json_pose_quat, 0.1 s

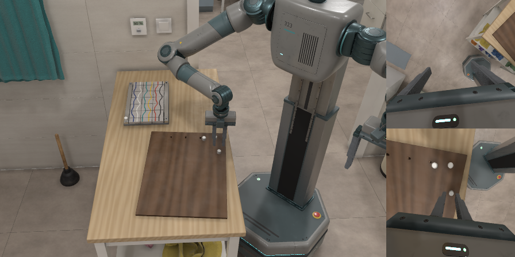R 368 -176 70, 0 0 -100, -66 75 -1, 29. L 539 489 476, 0 0 -100, 0 -100 0, 128. Base. Camera 1397 626 1262, -56 -52 -65, -68 73 0
{"right": {"position": [0.368, -0.176, 0.070], "rotation": [0.001, -0.351, 0.936, -0.003], "gripper": 0.029}, "left": {"position": [0.539, 0.489, 0.476], "rotation": [0.001, 1.000, 0.000, -0.001], "gripper": 0.128}, "base": [0.000, 0.000, 0.000]}

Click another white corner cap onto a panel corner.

{"right": {"position": [0.366, -0.171, 0.067], "rotation": [0.001, -0.351, 0.936, -0.001]}}
